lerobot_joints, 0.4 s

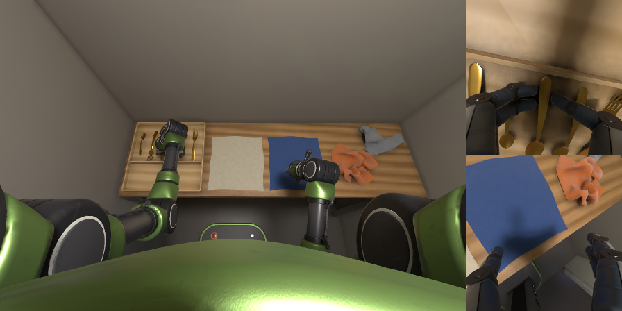R joints 10 -27 130 17 -83 97, 350 -290 140, 16 -42 -89, -40 -85 33, 126, tips 0 -75 146, 12 74 147, -12 74 147. L joints 1 8 76 -40 -89 -81, 497 296 9, 0 0 -100, -11 99 0, 19, tips 0 18 129, 12 -18 130, -12 -18 130. Torso joints 794. Base. Head 0 66. Camera 92 0 916, 41 0 -91, 0 -100 0
{"right_j1.pos": 9.9, "right_j2.pos": -26.6, "right_j3.pos": 129.6, "right_j4.pos": 16.9, "right_j5.pos": -82.8, "right_j6.pos": 96.7, "right_grip.pos": 100, "right_thumb_x.pos": 0.0, "right_thumb_y.pos": -74.9, "right_thumb_z.pos": 145.6, "right_index_x.pos": 11.5, "right_index_y.pos": 73.7, "right_index_z.pos": 146.7, "right_middle_x.pos": -11.5, "right_middle_y.pos": 73.7, "right_middle_z.pos": 146.7, "left_j1.pos": 0.7, "left_j2.pos": 7.7, "left_j3.pos": 75.9, "left_j4.pos": -39.6, "left_j5.pos": -88.5, "left_j6.pos": -81.5, "left_grip.pos": 15, "left_thumb_x.pos": 0.0, "left_thumb_y.pos": 18.2, "left_thumb_z.pos": 129.4, "left_index_x.pos": 11.5, "left_index_y.pos": -17.9, "left_index_z.pos": 130.4, "left_middle_x.pos": -11.5, "left_middle_y.pos": -17.8, "left_middle_z.pos": 130.3, "t1.pos": 793.8, "forward.pos": 0.0, "left.pos": 0.0, "turn_left.pos": 0.0, "pan.pos": 0.0, "tilt.pos": 65.9}

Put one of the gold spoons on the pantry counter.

{"right_j1.pos": 9.9, "right_j2.pos": -26.6, "right_j3.pos": 129.6, "right_j4.pos": 16.9, "right_j5.pos": -82.8, "right_j6.pos": 96.7, "right_grip.pos": 100, "right_thumb_x.pos": 0.0, "right_thumb_y.pos": -74.8, "right_thumb_z.pos": 145.6, "right_index_x.pos": 11.5, "right_index_y.pos": 73.6, "right_index_z.pos": 146.8, "right_middle_x.pos": -11.5, "right_middle_y.pos": 73.6, "right_middle_z.pos": 146.8, "left_j1.pos": 0.7, "left_j2.pos": 7.8, "left_j3.pos": 75.3, "left_j4.pos": -39.6, "left_j5.pos": -88.1, "left_j6.pos": -81.2, "left_grip.pos": 15, "left_thumb_x.pos": 0.0, "left_thumb_y.pos": 18.1, "left_thumb_z.pos": 129.5, "left_index_x.pos": 11.5, "left_index_y.pos": -17.8, "left_index_z.pos": 130.4, "left_middle_x.pos": -11.5, "left_middle_y.pos": -17.7, "left_middle_z.pos": 130.4, "t1.pos": 793.8, "forward.pos": 0.0, "left.pos": 0.0, "turn_left.pos": 0.0, "pan.pos": 0.1, "tilt.pos": 65.8}
